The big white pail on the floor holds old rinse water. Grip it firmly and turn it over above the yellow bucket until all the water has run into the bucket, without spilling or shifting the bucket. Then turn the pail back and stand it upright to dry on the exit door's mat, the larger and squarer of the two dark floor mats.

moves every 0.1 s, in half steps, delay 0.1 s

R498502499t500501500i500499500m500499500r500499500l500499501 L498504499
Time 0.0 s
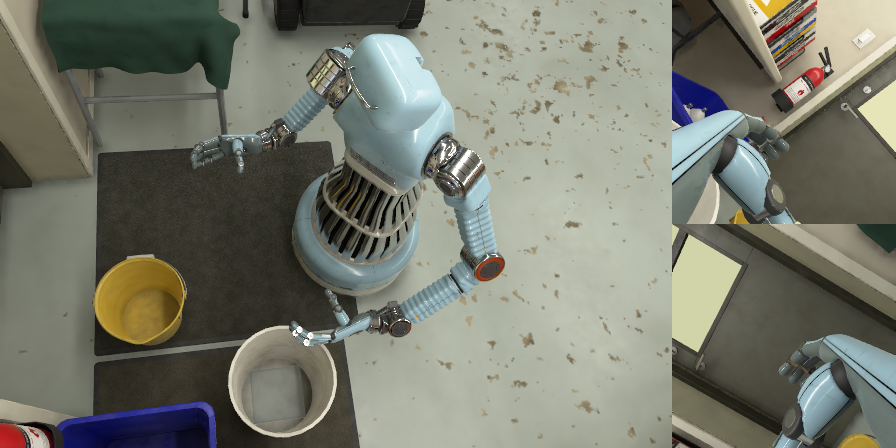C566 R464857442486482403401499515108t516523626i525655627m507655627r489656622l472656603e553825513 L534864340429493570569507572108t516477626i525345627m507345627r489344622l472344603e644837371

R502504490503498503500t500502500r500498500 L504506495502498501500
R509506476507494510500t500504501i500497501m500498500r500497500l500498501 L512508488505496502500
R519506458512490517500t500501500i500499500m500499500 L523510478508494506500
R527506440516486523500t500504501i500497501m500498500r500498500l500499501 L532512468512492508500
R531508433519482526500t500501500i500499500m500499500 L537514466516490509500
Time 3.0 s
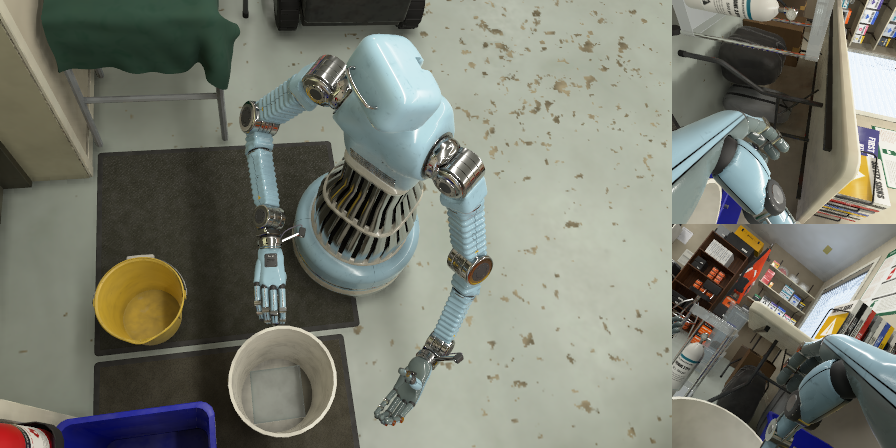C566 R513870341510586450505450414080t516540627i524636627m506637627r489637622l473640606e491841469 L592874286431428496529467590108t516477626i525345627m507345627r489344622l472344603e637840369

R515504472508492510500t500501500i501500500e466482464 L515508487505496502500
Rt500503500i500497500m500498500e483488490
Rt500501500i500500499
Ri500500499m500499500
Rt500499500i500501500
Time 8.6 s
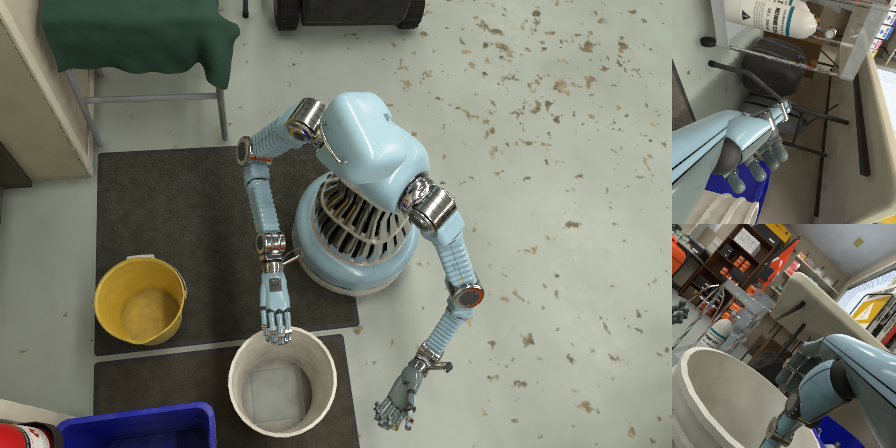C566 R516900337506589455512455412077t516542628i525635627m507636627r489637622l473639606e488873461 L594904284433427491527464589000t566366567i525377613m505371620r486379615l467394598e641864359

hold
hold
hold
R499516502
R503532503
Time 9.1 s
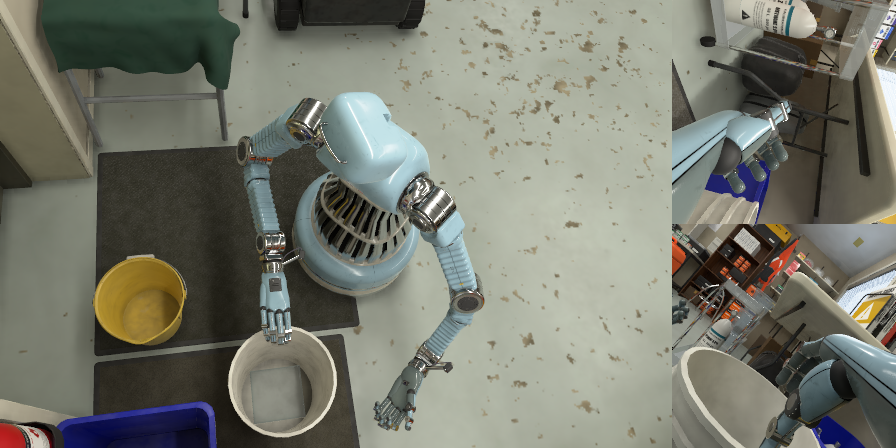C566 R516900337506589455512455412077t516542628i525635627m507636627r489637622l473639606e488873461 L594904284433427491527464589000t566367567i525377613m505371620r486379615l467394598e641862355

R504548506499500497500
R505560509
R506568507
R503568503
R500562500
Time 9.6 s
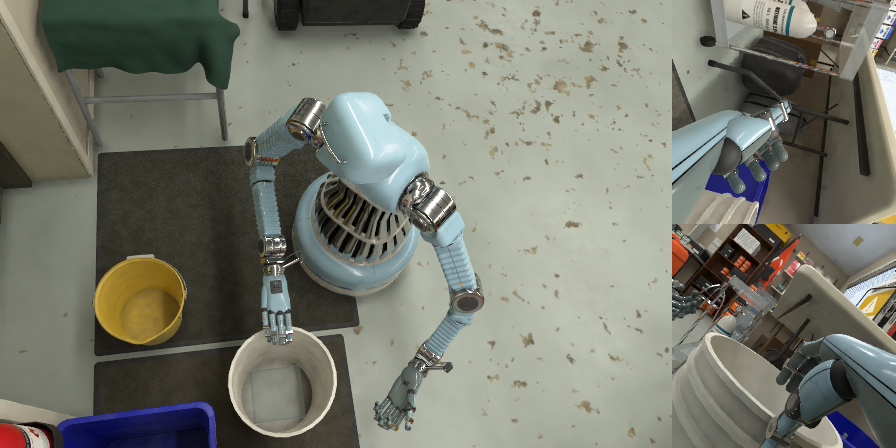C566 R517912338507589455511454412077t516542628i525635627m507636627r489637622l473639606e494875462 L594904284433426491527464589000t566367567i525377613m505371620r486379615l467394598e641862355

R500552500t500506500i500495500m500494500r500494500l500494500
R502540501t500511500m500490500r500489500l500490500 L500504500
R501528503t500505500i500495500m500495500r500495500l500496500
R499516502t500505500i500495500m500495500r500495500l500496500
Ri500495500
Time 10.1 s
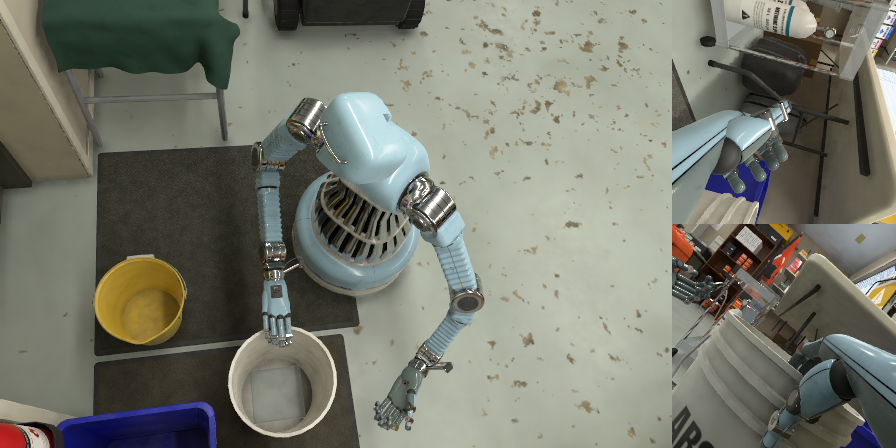C566 R518924339507589455511454412062t516551628i525630627m506628627r489628622l473630607e499878460 L595904284433426491527464589000t566367567i525377613m505371620r486379615l467394598e641862355

Rt500503500i500499500m500499500
Rt500505500i500496500m500496500r500495500l500496500
Rt500505500i500495500m500495500r500495500l500496500
Rt500505500m500495500r500495500l500496500
Rt500504499i500495500m500495500r500495500l500496500
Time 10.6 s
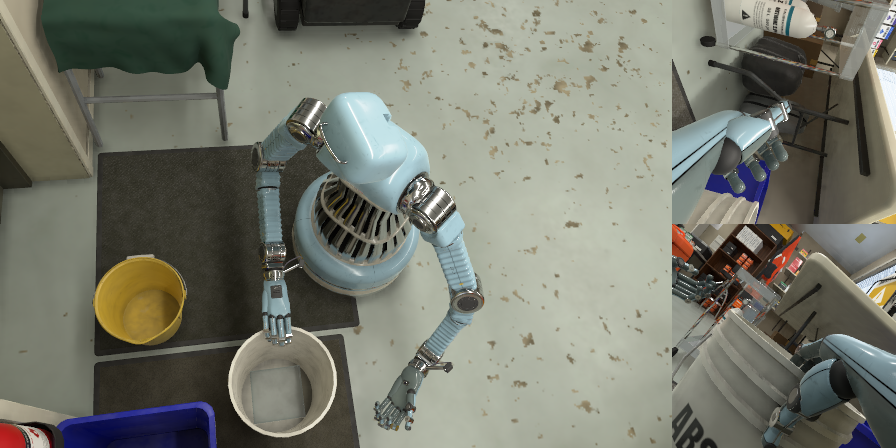C566 R518925339507589455511454412051t516556628i525624627m506623627r489623622l473626606e499878460 L595904284433426491527464589000t566367567i525377613m505371620r486379615l467394598e641862355

Rt500504499i500495500m500495500r500495500l500496500
Rt500504499i500495500m500495500r500495500l500496500
Rt500505499i500495500m500495500r500495500l500496500
Rt500505499i500495500m500495500r500495500l500495500
Rt500505499i500495500m500495500r500495500l500495500
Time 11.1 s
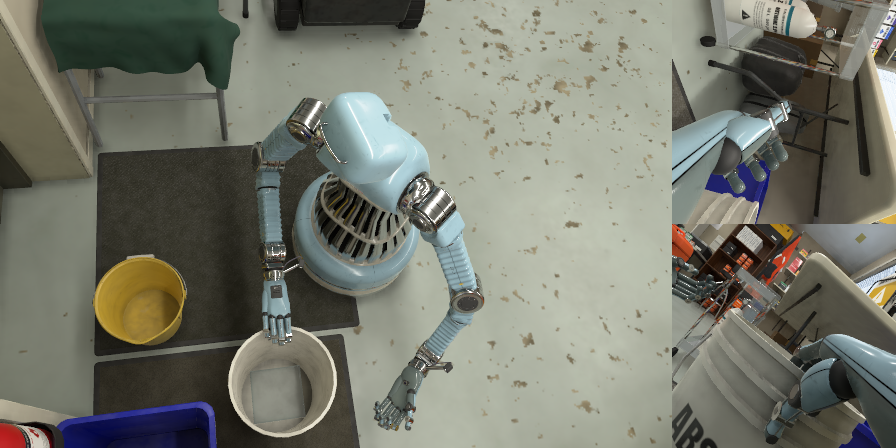C566 R518925339506589455511454412036t517563627i525616627m506615627r489615622l473620606e499878460 L594904284433426491528464589000t566367567i525377613m505371620r486379615l467394598e641862355

Rt499505502i500495500m500495500r500495500l500495500
Rt499505500i500495500m500495500r500495500l500495500
Rt500505499i500495500m500495500r500495500l500495500
Ri500495500m500495500r500495500l500501500
Ri500495500m500495500r500495500
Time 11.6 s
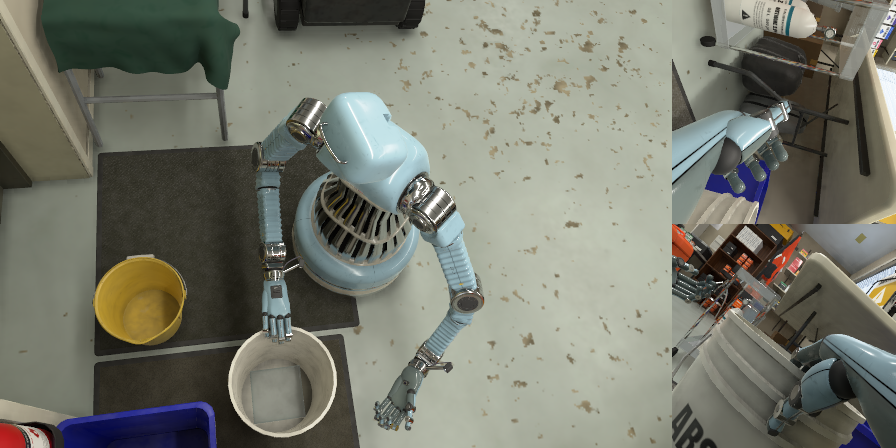C566 R518925339507589455511454412020t516572627i525608627m506607627r489607622l472612606e499878460 L595904284433426491527464589000t566367567i525377613m505371620r486379615l467394598e641862355

Rt500501500i500495500m500495500r500495500
Ri500495500m500495500r500495500
Ri501500500m500495500r500495500
Rt499500500i500501500m500495500r500501500
Rt500505500m500495500
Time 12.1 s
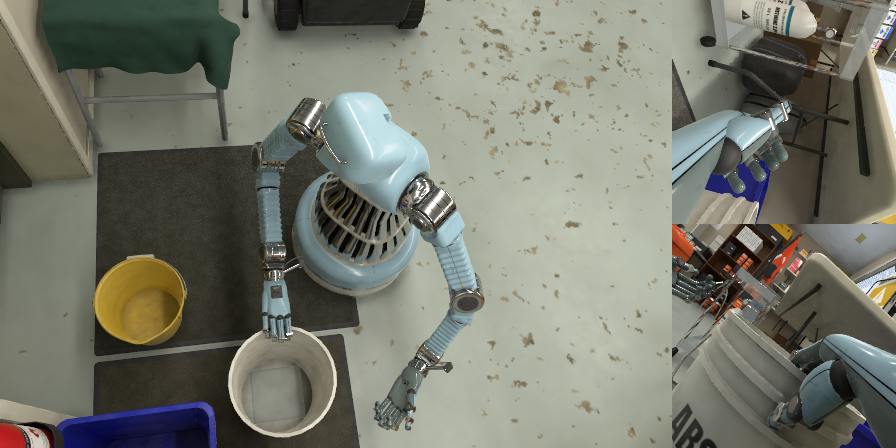C566 R518925339506589455512454412010t516575626i525603628m506599627r489601622l473614606e499878460 L595904284433426491527464589000t566367567i525377613m505371620r486379615l467394598e641862355

Rt500505500m500499500
Rt500499500m500501500
Rt500500498i500493499m500493499
Rt501506496i499489498m500491498r500499500
Rt501512494i498487497m500490497r500498500l500499500
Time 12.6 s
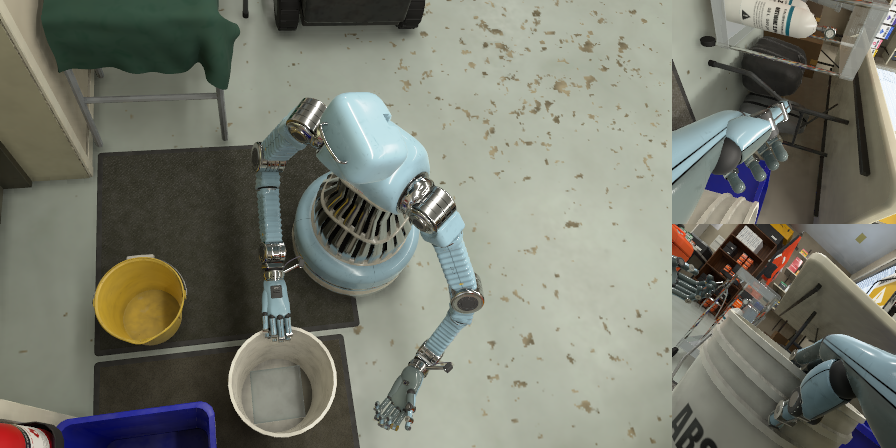C566 R518925339506589455511454412007t516577626i525603627m507598628r489603622l473614606e499878460 L594904284433426491528464589000t566367567i525377613m505371620r486379615l467394598e641862355

Rt501513495i498489497m499492497
Rt501512495m499492497r500498499
R499504502r500498499l500499500
Rt501510495
hold
R499502502
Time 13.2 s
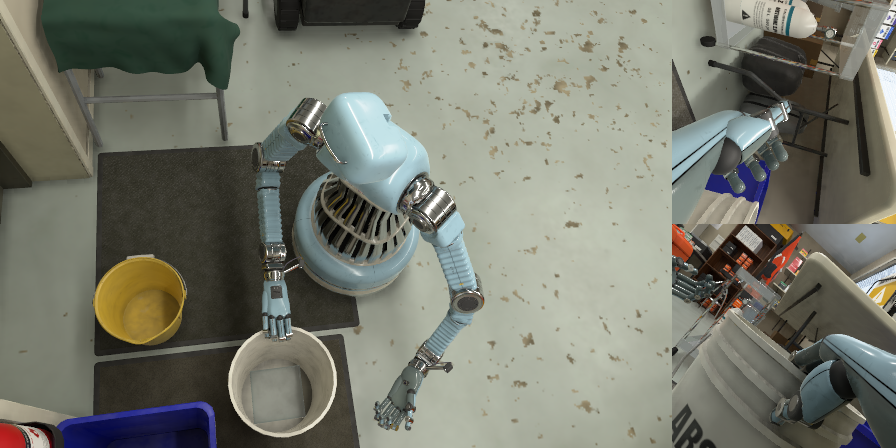C566 R518925338506589455511454412001t516579625i525600627m507595628r489600622l473613606e499878460 L594904284433426491528464589000t566367567i525377613m505371620r486379615l467394598e641862355

R499490502504500500500
R498474499511500501500
R497452497515500500500
R499432493521498498500
R502432495524498500500
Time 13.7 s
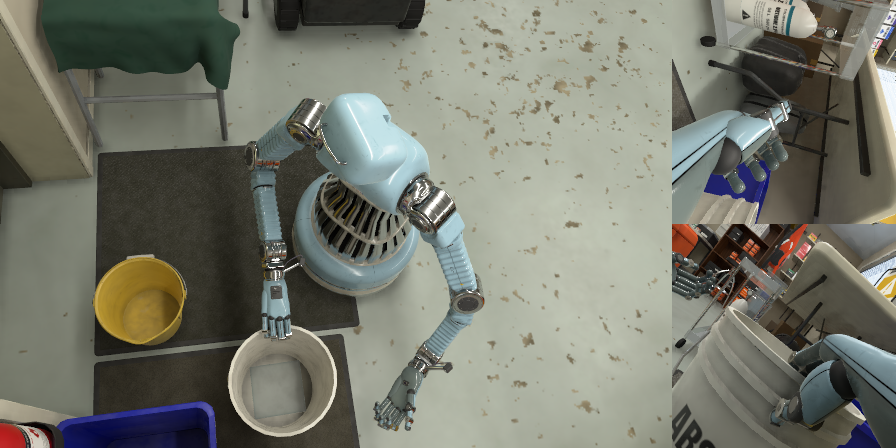C566 R517920339506594465511465407001t517579625i524598628m507594628r489600622l473613606e494876460 L594904284433426491528464589000t566367567i525377613m505371620r486379615l467394598e641862355

R502432496526500501500
R502436495527500499500
R500440491525498498500
R498444490526498501500
R498440490524498500500
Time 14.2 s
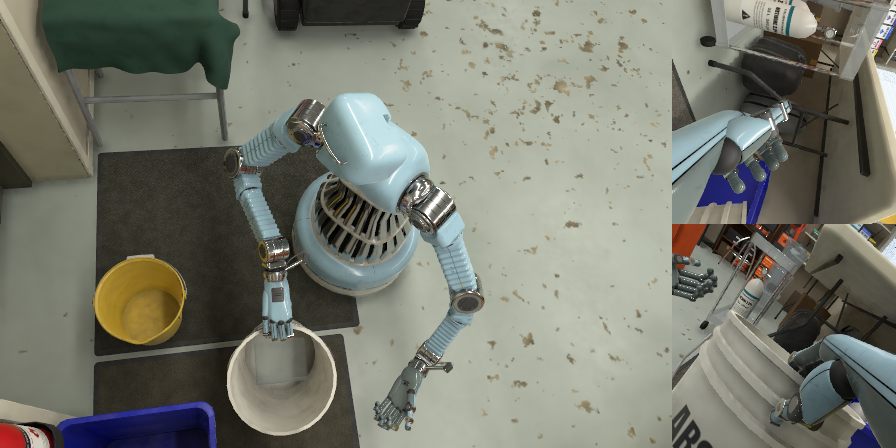C566 R518905338506599491511491401001t517579624i524599628m507594629r489600622l473613606e480870449 L594904284433426491527464589000t566367567i525377613m505371620r486379615l467394598e641862355

R495428491518500499500
R491418491511502501500 L498502499
R484410493502506501500e477476463 L494502499502500501500
R479406493496510500500e480478471 L485504500504500502500
R473402492494514499500e480478471 L464508501505500504500
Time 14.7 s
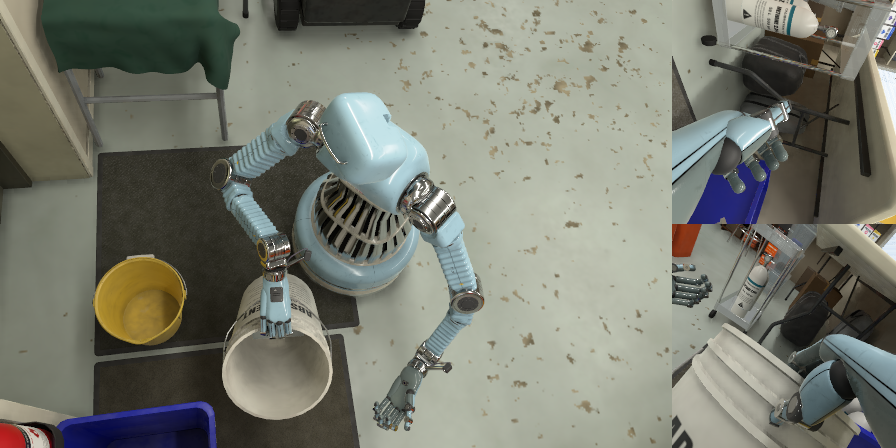C566 R516886338505600505508505400002t517578625i524599629m507593629r489600622l473614606e473864435 L593904284433426491528463589000t566367567i525377613m505371620r486379615l467394598e641862355

R467400491496516500500e477476463 L444512503507502508500
R462398491496518500500e476472456 L430514503510502511500
R459396492496518500500e476466452 L426516503510502511500
R459398494497520501500e476462447 L425514501511502509500
R459402494499522502500e478456442 L425510501513502510500
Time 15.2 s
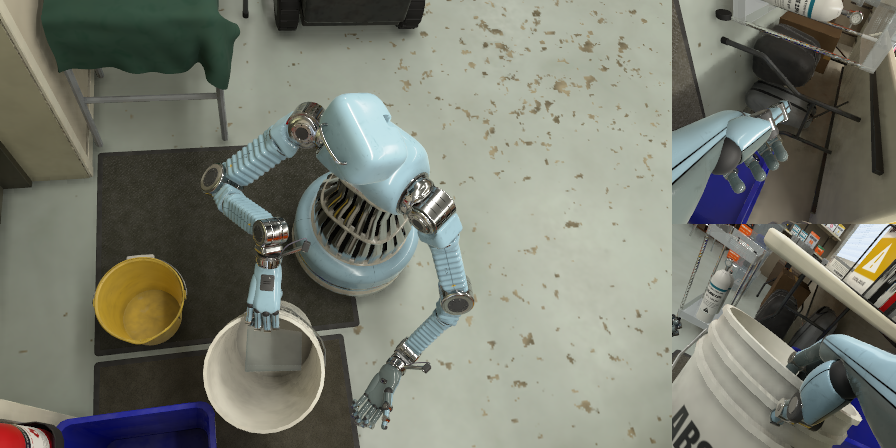C566 R507860336506600501492501400001t517579624i524598628m507594629r489601622l473613606e467857425 L577907284440421485532459585000t566367567i525377613m505371620r486379615l467394598e635866355

R462402491499522502500e482448434 L425510505512502512500
R464400488497522501500e481438430 L422510508513500510500
R465400486497524501500e465414438 L420508507513502510500
R464398483497524503500e453384448 L423508504512502512500
R469394481497522503500e456368456 L422510502510502511500
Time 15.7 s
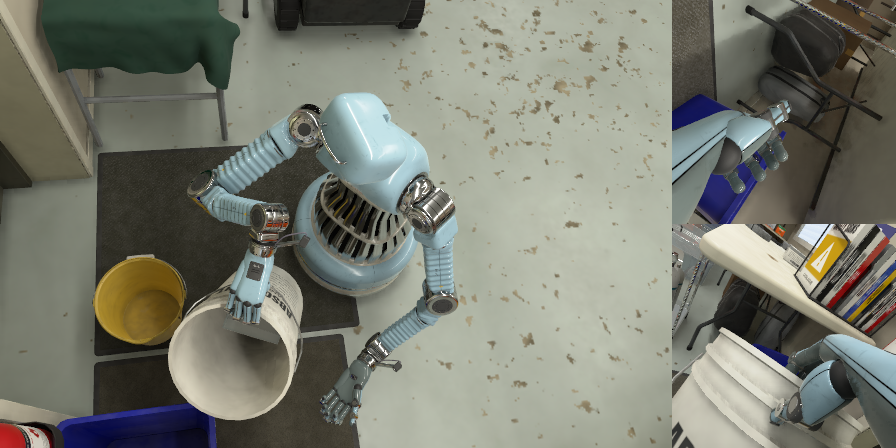C566 R497835334505600499471500404001t517579624i524600629m507594629r489600622l473614606e462842410 L556908285449417476539454580000t566367567i525377613m505371620r486379615l467394598e625870356

R476394480497522501500e464364464 L421512504513502510500
R479396479496522500500e475362473 L420510503513502510500
R479398479495522502500e483362484 L420510503513502510500
R481396478497520503500e495364487 L419512505513502510500
R485394480497516501500e506368492 L422514506513500510500
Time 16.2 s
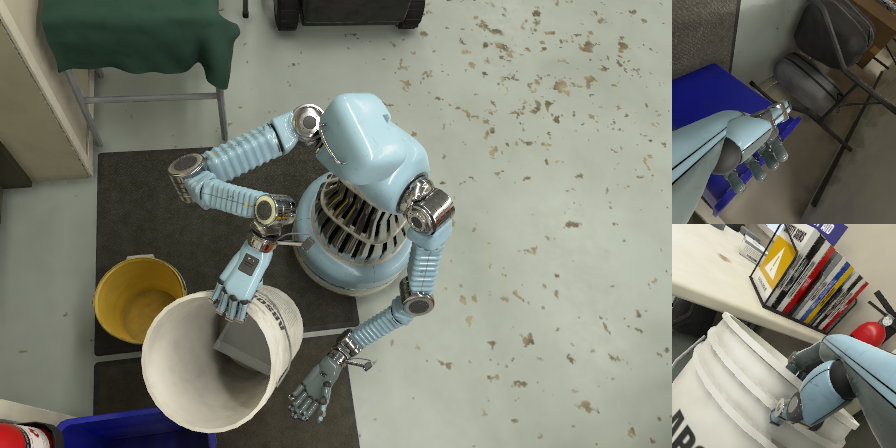C566 R491809328504600496452499412001t517579624i524598628m507594629r489600622l473613606e454807402 L534910286458415468546450573000t566367567i525377613m505371620r486379615l467394598e609875356

R488400483497514501500e507382503 L427514506511500509500
R487412490497512501500e512398508 L432512504509502509500
R490428493497508501500e512416512 L447512500508502506500
R493446497497504501500e509438515 L466512498507500503500
R496468498e503464512 L483508499
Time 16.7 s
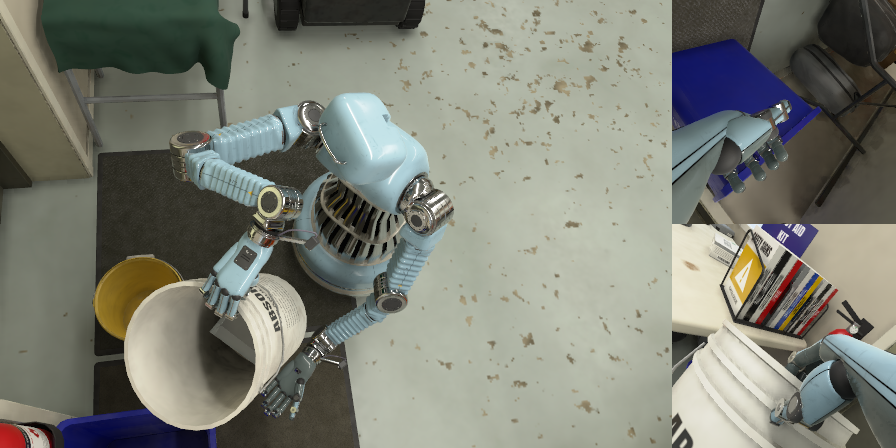C566 R488788325503600496442498418001t517579624i524599629m507594629r489600622l473613606e456780402 L517912287465415461551447568000t566367567i525377613m505371620r486379615l467394598e590876357

R496484498e500482509 L494506499502500501500
R496492498497500501500e498488508
Re500490504 L496504498
R499490502
hold
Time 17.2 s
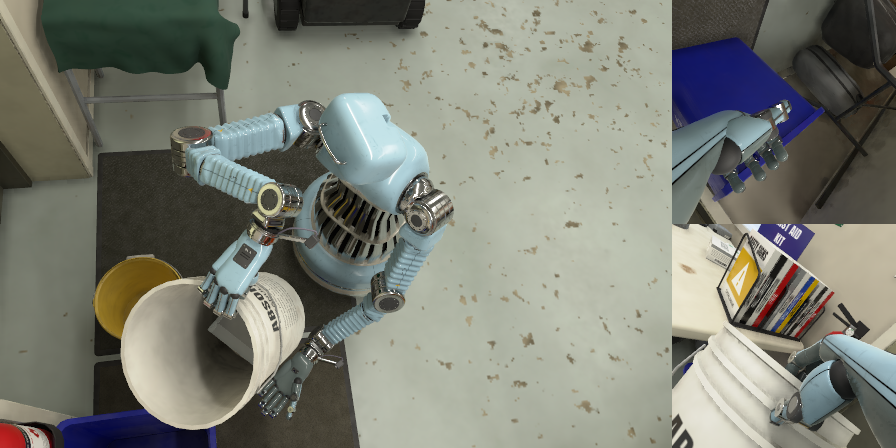C566 R488787325503600495442497418001t517579624i524599629m507594629r489600622l473613606e457777403 L516913287466415459551447568000t566367567i525377613m505371620r486379615l467394598e588876357

R499490502497500501500
L498506499
R500488500e505480502 L489504506
R503484499500502500500e506472505 L470498517498502499500
R506478496500504500500e512470497 L452490533497504501500
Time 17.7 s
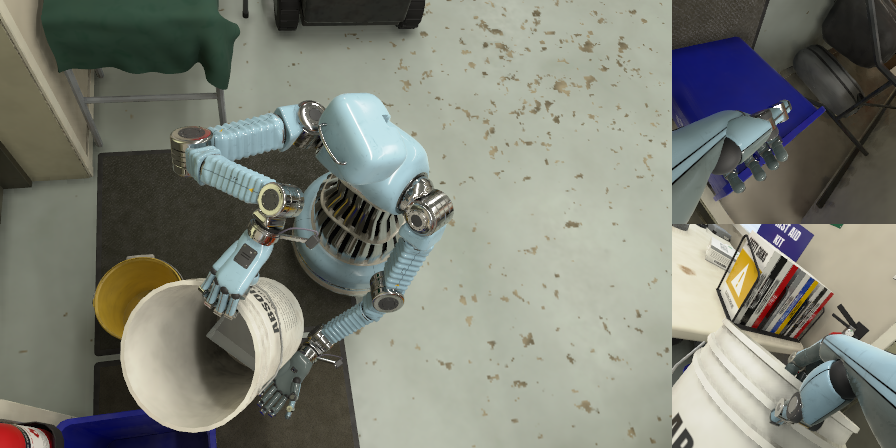C566 R488786324503600494442497419001t517579624i524599629m507594629r489600622l473613606e457777403 L515912288465415460551447568000t566367567i525377613m505371620r486379615l467394598e588876358

R510476493500504500500e518470489 L434486549497506501500
R516474494497504501500e518472489 L425486558497506501500
R518474495497504501500e518472489 L425484563497504501500
R514478498e515476491 L430484561498504499500
R510482498e511482496 L436486559
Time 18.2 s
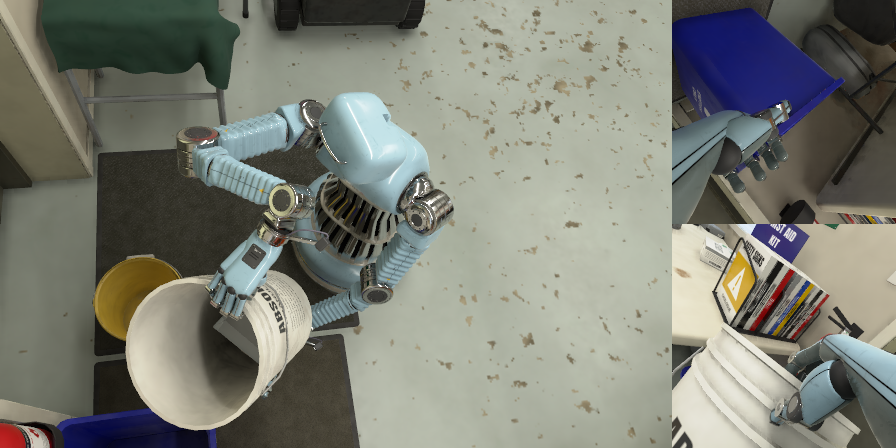C566 R492782323502600494439497421001t517579624i524599629m507594629r489600622l473614606e461772400 L496907303464414463554449566000t566367567i525377613m505371620r486379615l467394598e580876363

R505484498e509482500 L444488556498502499500
R504486502e506484501 L450486547
R501500503500502500500e501492503 L458486534
R499518502e499498502 L467482515
R498532499503500499500e492504507 L477486507503500499500
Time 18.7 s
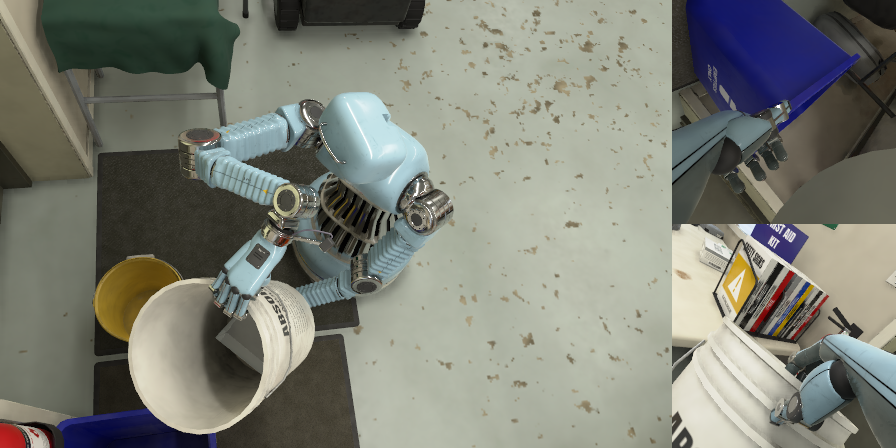C566 R494782323503600494438497421001t517579624i524599628m507594629r489600622l473613606e462771398 L483902315463414464555449566000t566367567i525377613m505371620r486379615l467394598e573876370

R497540501e490510508 L491502505
R495544502503500497500e488516508 L504518506503500497500
R493548501504500495500e489520506 L512526512503502497500
R490544502503502493500e488520508 L523532517503502493500
R487542505503504488500e484518515 L538542524504502486500
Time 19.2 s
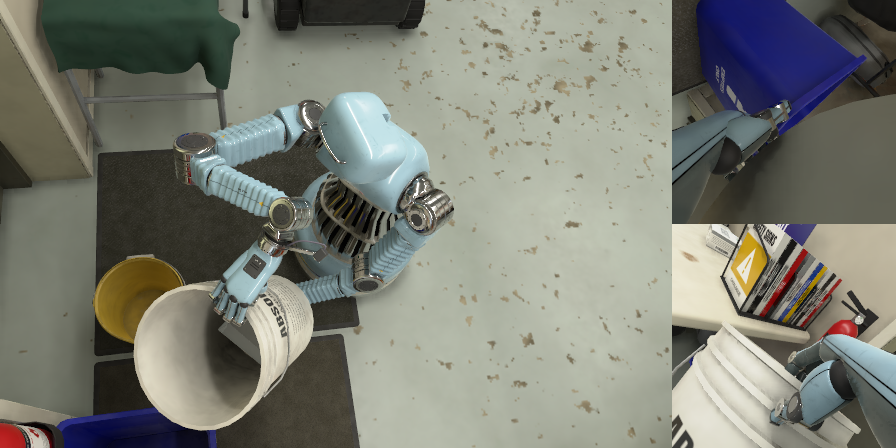C566 R493797324506600498439502421001t517579624i524599629m507594629r489600622l473613606e459778399 L483904318461416462554445564000t566367567i525377613m505371620r486379615l467394598e574876371

R479538508504504482500e478522525 L554546527504504482500
R469534514503506475500e472524538 L569542532504508477500
R457536527503508470500e463530556 L577538538503508470500
R447538539502506468500e457532579 L575532543501508470500
R436542552501506470500e458528597 L561526554500508471500e594500541
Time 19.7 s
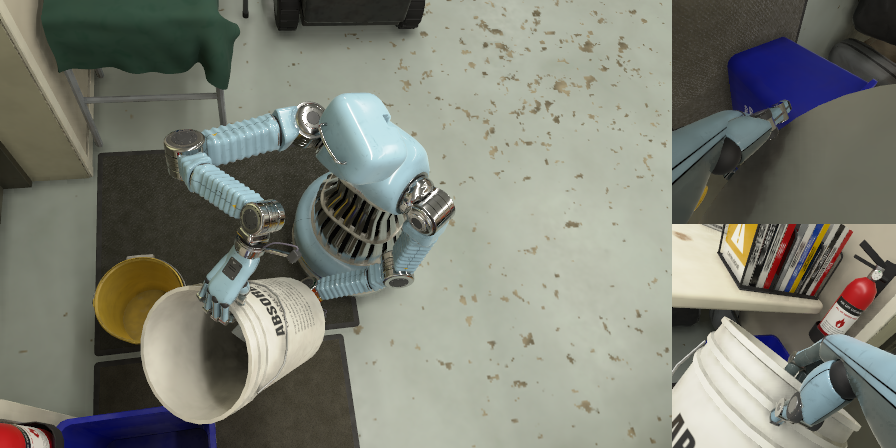C566 R486809328527596500437518425001t517579624i524599629m507594629r489600622l473613606e452788407 L500915326441429461543431559000t566367567i525376613m505371620r486379615l467394598e597882377

R430540562502506472500e464524613 L545520565499506473500e573496551
R425530569504506473500e473512622 L534506570501506474500l499501499e562494566
R419518571504508473500e483498624 L526492569504506473500e558490579
R416508569504508473500e494488618 L520476566503508475500i499501499l500501499e555484578
R413504566505508474500e504482607 L513462563502510477500e549482556
